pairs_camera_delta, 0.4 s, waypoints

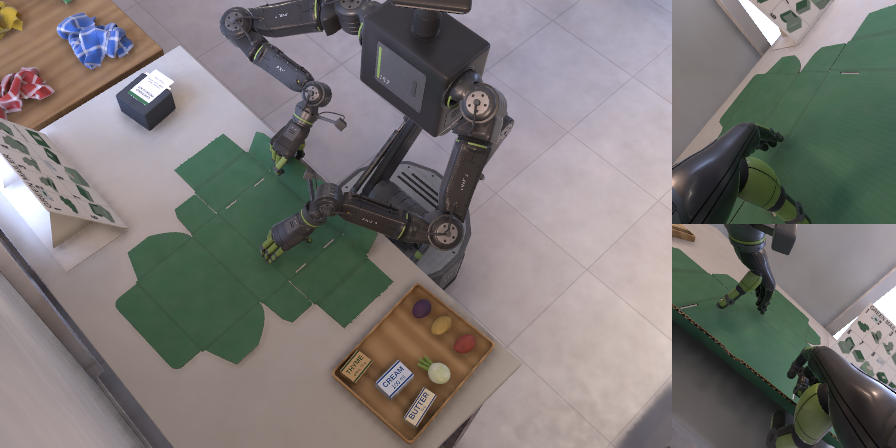R -130 -151 2019, -14 63 77, -61 55 -57, 29, tips 16 17 107, 16 77 107, 6 43 74, -10 40 66, -21 39 59. L -127 55 1925, -3 51 86, 95 -25 18, 96, tips 15 12 123, 21 -106 124, 4 -106 125, -13 -107 122, -28 -104 102. Base. Camera 2506, 1 -50 -87

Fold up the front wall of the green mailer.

R: position x=+0 y=+0 z=+0 grip=-1 thumb thumb_x=+0 thumb_y=+0 thumb_z=+0 middle middle_x=+0 middle_y=+0 middle_z=+0 ring ring_x=+0 ring_y=+1 ring_z=+0 little little_x=+0 little_y=+0 little_z=+0 | L: position x=-6 y=-4 z=+2 rotation rx=+0.0 ry=+13.1 rz=+23.7 grip=-1 thumb thumb_x=+0 thumb_y=+0 thumb_z=+0 index index_x=+0 index_y=+0 index_z=+0 middle middle_x=+0 middle_y=+1 middle_z=+0 | base forward=+0 left=+0 turn_left=+0.0
